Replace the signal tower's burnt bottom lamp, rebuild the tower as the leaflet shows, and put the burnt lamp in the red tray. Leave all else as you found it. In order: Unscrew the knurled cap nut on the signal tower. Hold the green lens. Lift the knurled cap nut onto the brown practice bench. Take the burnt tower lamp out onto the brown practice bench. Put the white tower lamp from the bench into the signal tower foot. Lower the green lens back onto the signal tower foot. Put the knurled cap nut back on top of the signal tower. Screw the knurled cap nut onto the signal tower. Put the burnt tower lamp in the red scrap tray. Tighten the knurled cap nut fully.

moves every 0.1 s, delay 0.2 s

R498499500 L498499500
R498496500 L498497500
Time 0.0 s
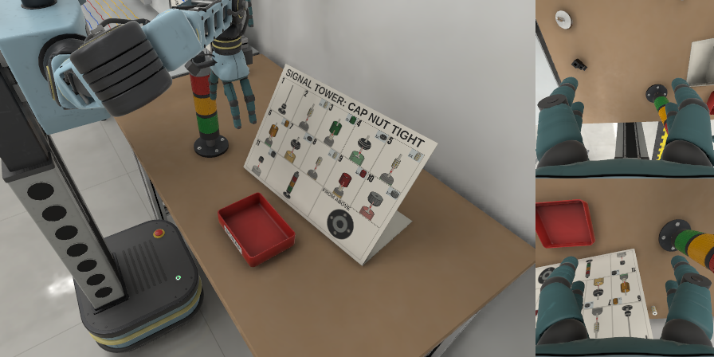C544 R478614427500600500450500587112t519434631i519566631m481566631r481434631e453554355 L474597518500600500550500413112t519566631i519434631m481434631r481566631e402554542

R499490500e501490501 L498490500e501491499
R499482500e501481501 L498482501e501483500
R499477500e501475501 L498477501e501477500
R498479500e501477501 L498480501e501480500
L498487500
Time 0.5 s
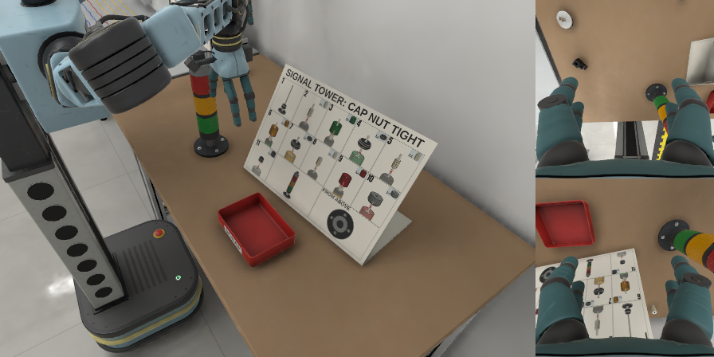C544 R478611427500600500450500587112t519434631i519566631m481566631r481434631e453552355 L474594518500600500549500413112t519566631i519434631m481434631r481566631e402552542

L499494500
hold
hold
hold
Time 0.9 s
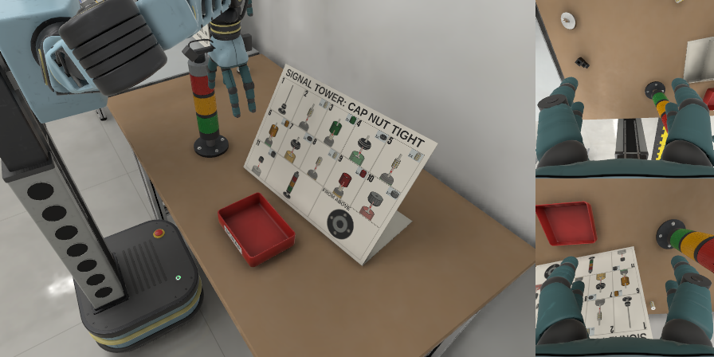C544 R478606427500600500450500587112t519434631i519566631m481566631r481434631e453546355 L474589518500600500549500413112t519566631i519434631m481434631r481566631e402547542

hold
B499500496
B497502487
B494504474
B491505461
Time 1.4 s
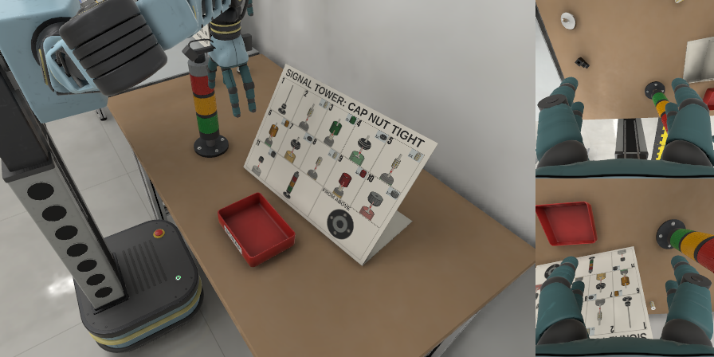C544 R478606426500600500451500587112t519434631i519566631m481566631r481434631e451546354 L475589518500600500549500413112t519566631i519434631m481434631r481566631e403547541

B488506448
B486508438
B484510430
B483511424
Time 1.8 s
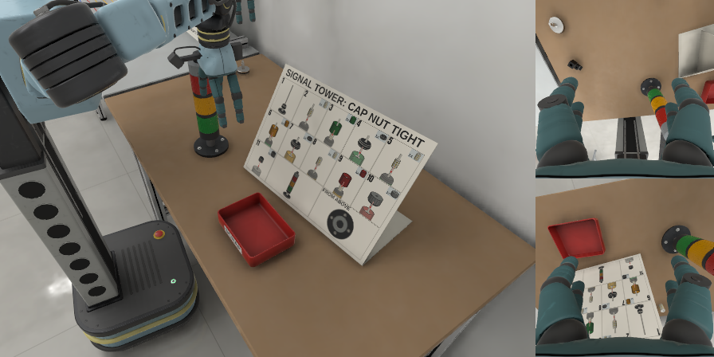C544 R472606416500600500460500592112t519434631i519566631m481566631r481434631e439546346 L478589507500600500540500408112t519566631i519434631m481434631r481566631e408547538

B482511420
B482511419
B482511421
B483511425
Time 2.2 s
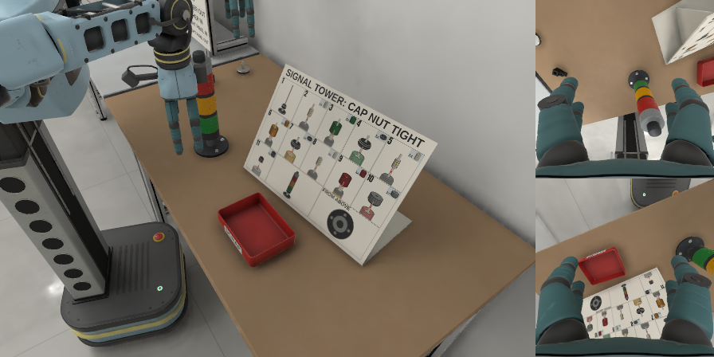C544 R453606392500600500483500599112t519434631i519566631m481566631r481434631e400546332 L480589480500600500517500401112t519566631i519434631m481434631r481566631e422547525

B484510431
B486508439
B488507449
B491505461
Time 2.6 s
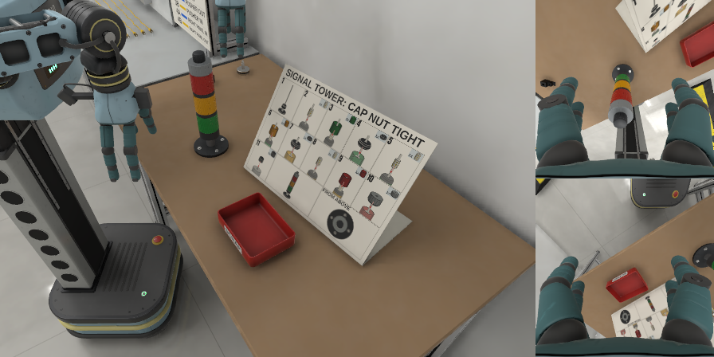C544 R432606376500600500504500600112t519434631i519566631m481566631r481434631e370546328 L477589456500600500496500400112t519566631i519434631m481434631r481566631e429547513

B494503475
B498501489
hold
hold
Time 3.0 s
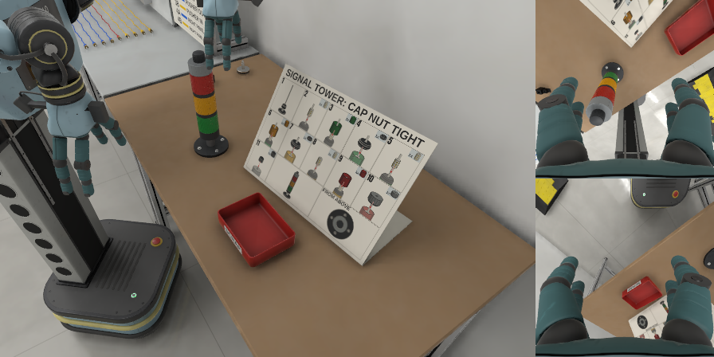C544 R421606370500600500514500599112t519434631i519566631m481566631r481434631e357546328 L474589445500600500486500401112t519566631i519434631m481434631r481566631e432547507

hold
hold
hold
hold
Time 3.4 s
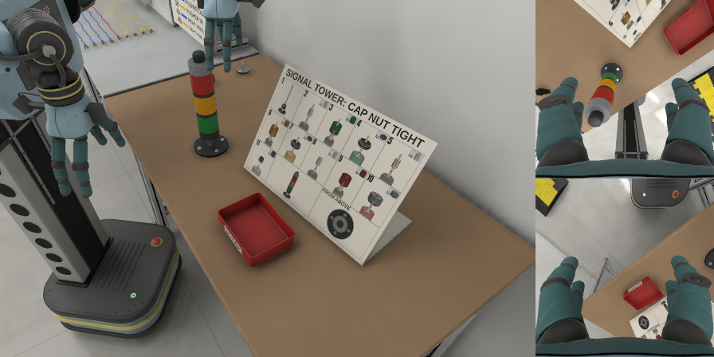C544 R422606370500600500514500599112t519434631i519566631m481566631r481434631e358546328 L475590445500600500486500401112t519566631i519434631m481434631r481566631e432547507

hold
hold
R500500501501501499500
R501502500502504498500
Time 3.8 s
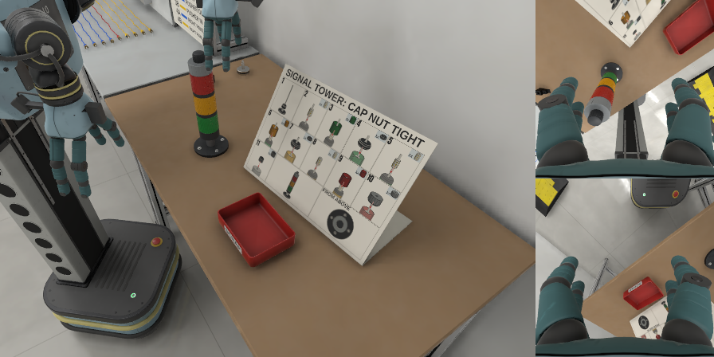C544 R422606370500600500514500599112t519434631i519566631m481566631r481434631e358546328 L474589445500600500486500401112t519566631i519434631m481434631r481566631e432547507

R505506499505509497500e496505497
R509511498509514495500e493508496
R515515498513520493500e490513494
R519520498517525491500e488519492
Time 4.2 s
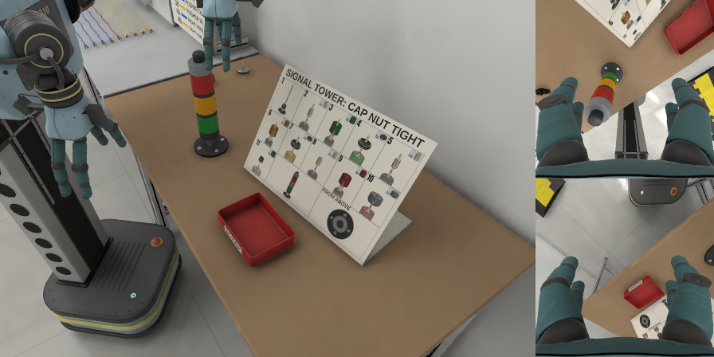C544 R422607370501600502517497598112t519434631i519566631m481566631r481434631e357548327 L474589445500600500486500401112t519566631i519434631m481434631r481566631e432547507

R523523499521530490500e486526490
R526527501525534490500e486533489
R530530505529537490500e487539489
R533533510533539491500e490544490
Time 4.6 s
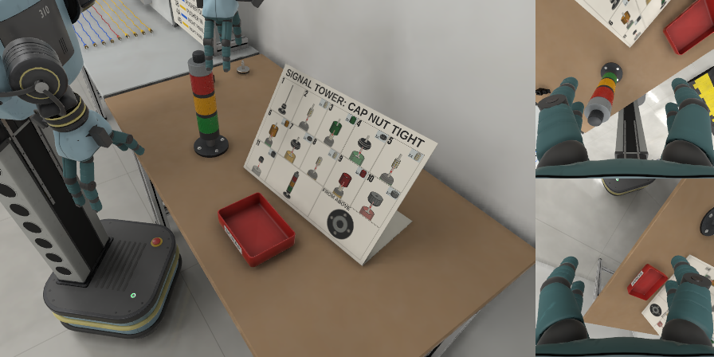C544 R430614369515597521544475586112t519434631i519566631m481566631r481434631e352556324 L474589445500600500486500401112t519566631i519434631m481434631r481566631e432547507

R535534517536539492500e495549492
R535534526540539494500e500551494
R534534537542537496500e506554497
R532532547544534498500e512552500
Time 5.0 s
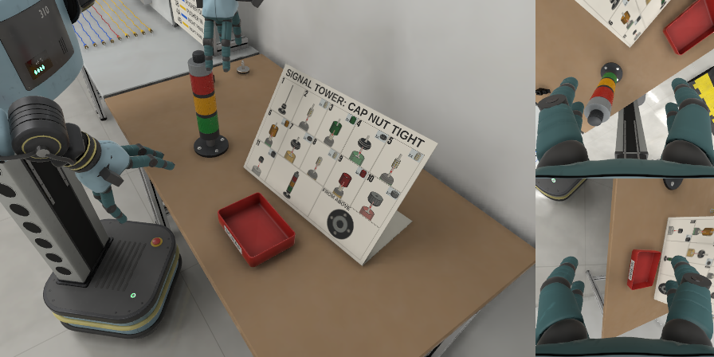C544 R440623372534585540567448553112t519434631i519566631m481566631r481434631e350566322 L474589445500600500486500401112t519566631i519434631m481434631r481566631e432547507

R528529557545530500500e518550503
R522524566546525502500e526547507
R514520574545520504500e532543510
R506515578543515506500e537537512
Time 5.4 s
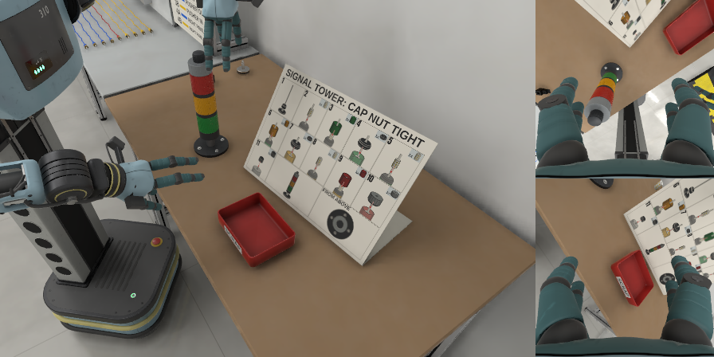C544 R452634387558556559576436488112t519434631i519566631m481566631r481434631e355587322 L474589445500600500486500401112t519566631i519434631m481434631r481566631e432547508

R497511578541510507500e540530514
R489508576538505507500e541525516
R482506570534502508500e541519517
R477505563530500508500e541513517
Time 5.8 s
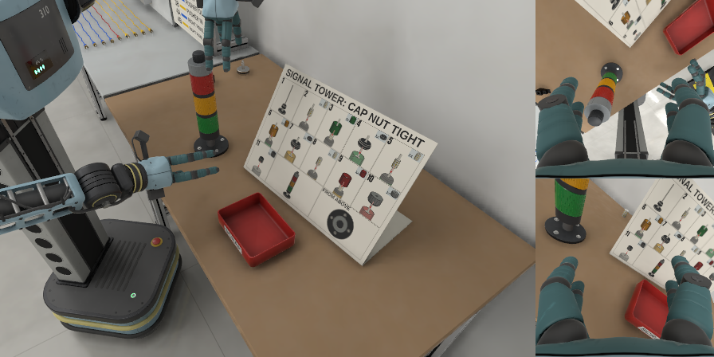C544 R456639408566532568574453451112t519434631i519566631m481566631r481434631e363596325 L474589445500600500486500401112t519566631i519434631m481434631r481566631e432547507

R473503554526498508500e538507516
R472503544521496507500e534503515
R474503534517495507500e529500513
R477503526514495506500e524499512
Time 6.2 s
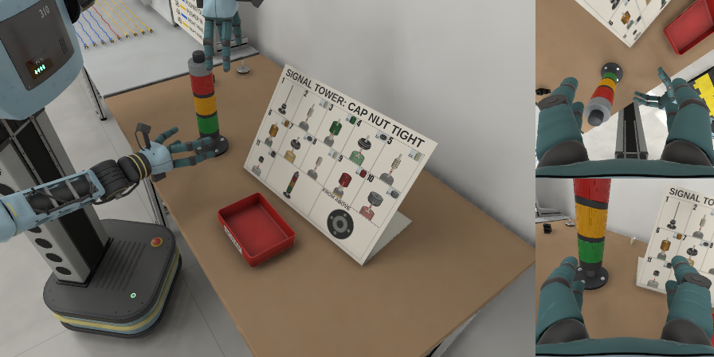C544 R449640431565510576576483437112t519434631i519566631m481566631r481434631e379601331 L474589445500600500486500401112t519566631i519434631m481434631r481566631e432547507

R481502518511496505500e519498509
R485501512508497503500e514498507
R490501507
R495500504502498501500
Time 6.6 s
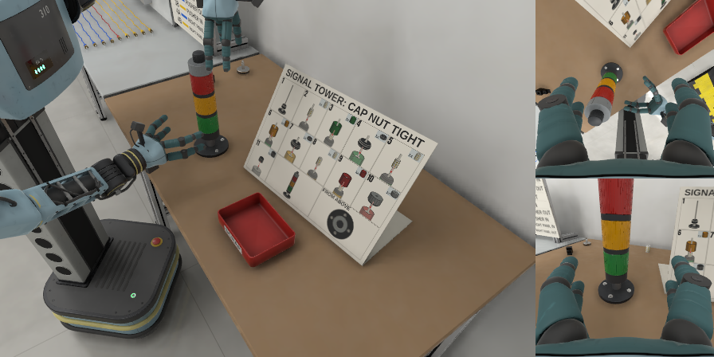C544 R442641439561502579579496439112t519434631i519566631m481566631r481434631e384601334 L474589445500600500486500401112t519566631i519434631m481434631r481566631e432547507

hold
hold
hold
hold
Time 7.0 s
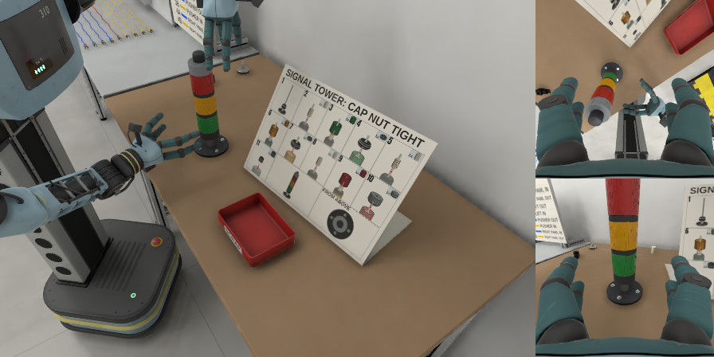C544 R440641440559500581581500441112t519434631i519566631m481566631r481434631e386601335 L474589445500600500486500401112t519566631i519434631m481434631r481566631e432547507

hold
hold
R498499501
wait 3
Rt500510500i500491500m500491500r500509500 L497497502500502500500t500490500i500510500m500510500r500490500
Rt500512500i500488500m500488500r500512500 L496495503500506500500t500488500i500512500m500512500r500488500
Rt500511500i500489500m500489500r500512500 L495493505500512500500t500489500i500512500m500512500r500488500
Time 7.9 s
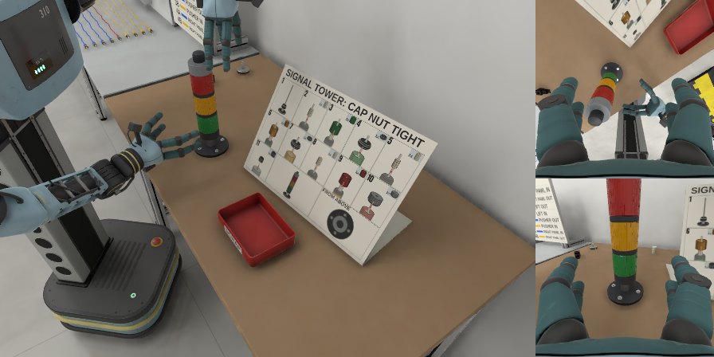C544 R440641441559500581581500441112t519434631i519566631m481566631r481434631e386601335 L474589445500600500486500401112t519566631i519434631m481434631r481566631e432547507

Rt500507501i500487502m500487502r500513502 L495493505500518500500t500489500i500511500m500511500r500489500
Rt500502500i500497500m500498500r500503500 L495493505500523500500t500489500i500511500m500511500r500489500
Rt500511501i500484501m500484501r500515501 L495493505500527500500t500489500i500511500m500511500r500489500
Rt500523500i500468498m500468498r500532498 L492494507500530500500t500489500i500511500m500511500r500489500
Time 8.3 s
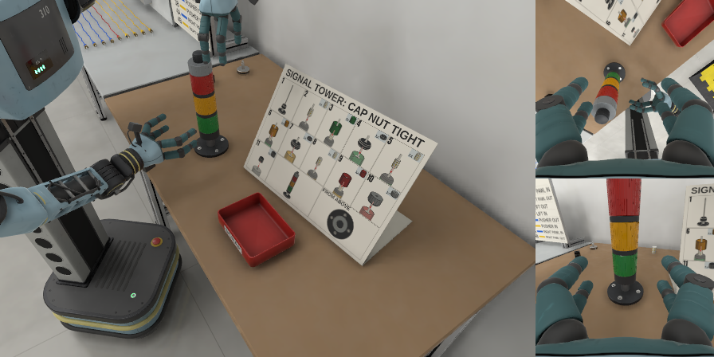C544 R440641441559500581581500441089t519447632i519552632m481552632r481448632e386601335 L473587446500600500473500404087t519551631i519448631m481448631r481552631e431546509

Rt500504500i500494500m500493500r500507500 L490494511500531500500t500489500i500511500m500511500r500489500
Rt500491498i500512498m500512498r500488498 L487494513500531500500t500489500i500511500m500511500r500489500
Rt500484499 L485494515500531500500t500488500i500511500m500511500r500489500
L484494516500531500500t500488500i500512500m500512500r500488500
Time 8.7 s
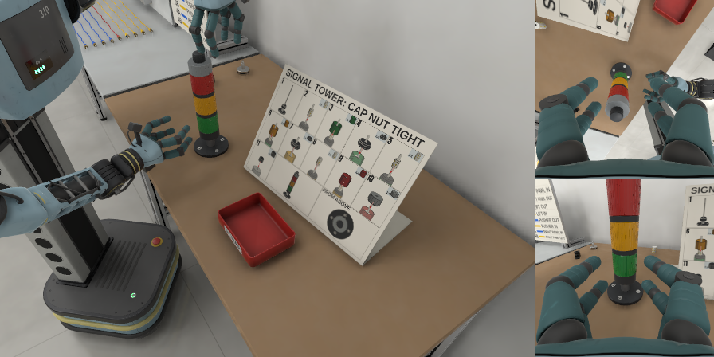C544 R440641440559500581581500441057t519460632i519534633m481534633r481467633e386601335 L471586448500600500443500418061t519537631i519460632m481460632r481540631e431546511

L484494516500531501500t500488500i500512500m500512500r500488500
L484495515500531501500t500494500i500512500m500512500r500488500
Rm500501500r500499500 L485497515500531501500t500495499i500506499m500506499r500494499
L485499515500530500500e497502517
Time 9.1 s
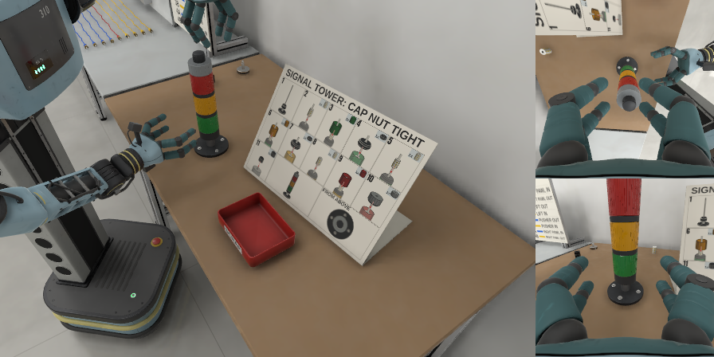C544 R440641441559500581581500441089t519447631i519552631m481553631r481447631e386601335 L466584453501600500418500442034t519523632i519473632m481473632r481527632e431547518

L485500515500530500500t500492498i500508497m500508497r500492497e496502518
L485500515500531500500t500500501i500501500m500501500r500499500
L485500514500531501500t500495499i500510498m500510498r500490498
L486502513500531501500t500503501i500499501m500499501r500501501
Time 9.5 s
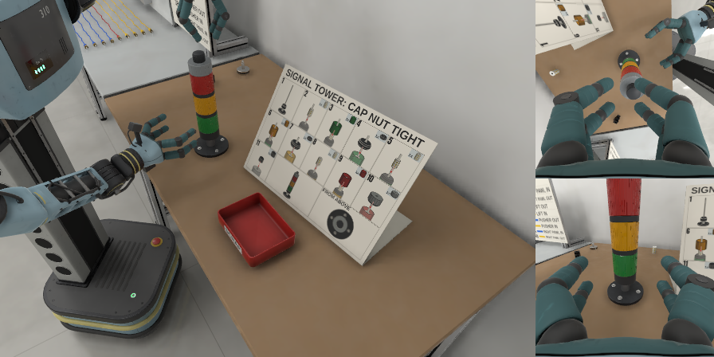C544 R440641441559500581581500441090t519447631i519553631m481553631r481447631e386601335 L461583458501600500403501478020t519517630i519481630m481481630r481519630e429548525

L488503511500531501500
L491505508500531500500
L494507506500531500500
L496508504500530500500
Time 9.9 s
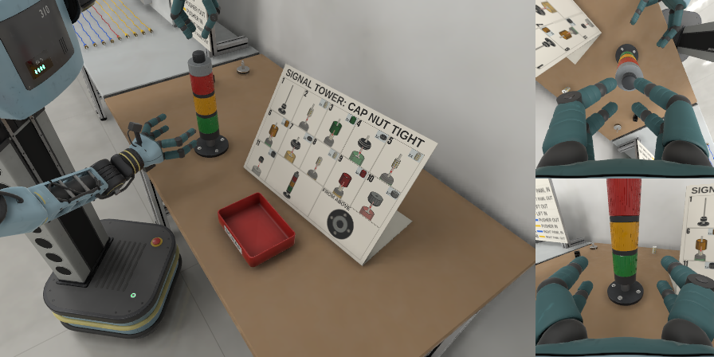C544 R440641441559500581581500441090t519447631i519553631m481553631r481447631e386601335 L458584462500600499401500513022t519520631i519481631m481481631r481519631e429550530

L497508503501530501500
L497508502501531500500e501505502
L497508502500531500500
L497508502500531500500
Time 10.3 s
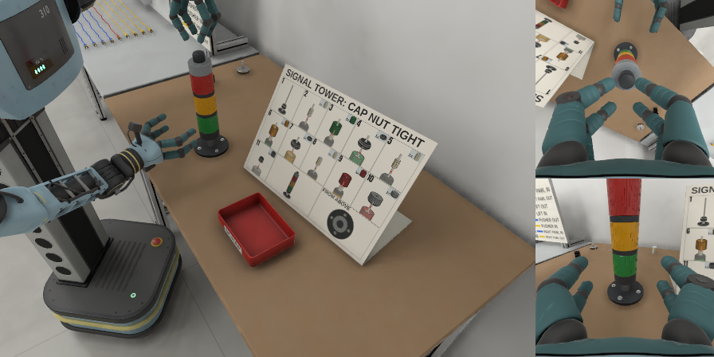C544 R440641441559500581581500441090t519447631i519553631m481553631r481447631e386601335 L457587463500600500411500546023t519520631i519481631m481481631r481519631e429553531

L498507501500530500500
L498506501500528500500
L499506500500525500500
L499507500500519500500
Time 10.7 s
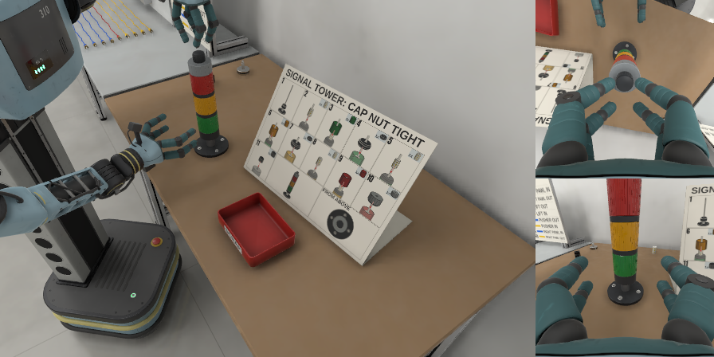C544 R440641441559500581581500441090t519447631i519553631m481553631r481447631e386601335 L456589463500600500429500570023t519520631i519481631m481481631r481519631e429554532

L499506500500514500500
L499504501
hold
hold
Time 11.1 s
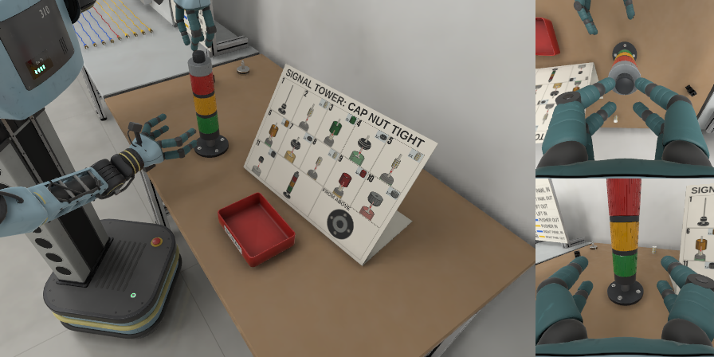C544 R440641441559500581581500441090t519447631i519553631m481553631r481447631e386601335 L456592463500600500445500584023t519520631i519481631m481481631r481519631e430556532

hold
hold
hold
L498499500
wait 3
L498500501
hold
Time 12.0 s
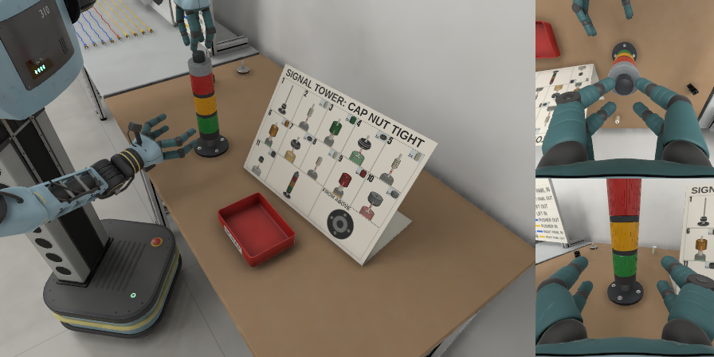C544 R440641441559500581581500441090t519447631i519553631m481553631r481447631e386601335 L456592463500600500447500585023t519520631i519481631m481481631r481519631e430557532

hold
L498506500t500499500
L498512499t500494498i500507498m500507498r500493498
L498518499t500499500i500501500m500501500r500499500
L499519499t500493498i500510497m500510497r500490497
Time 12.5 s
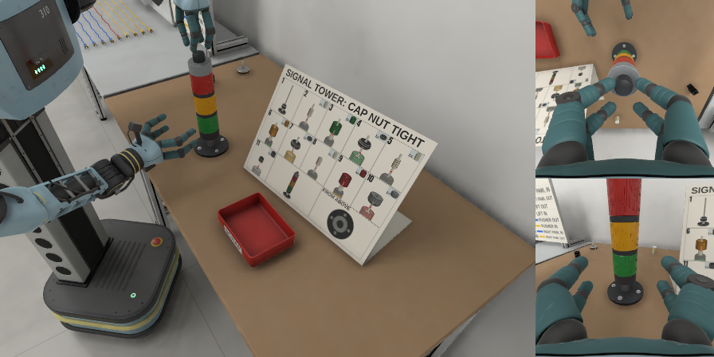C544 R440641441559500581581500441090t519447631i519553631m481553631r481447631e386601335 L456593463500600500447500585021t519519631i519481631m481481631r481519631e430557533

L499516500t500501501i500498501m500498501r500502501
L499511500r500502501
hold
hold
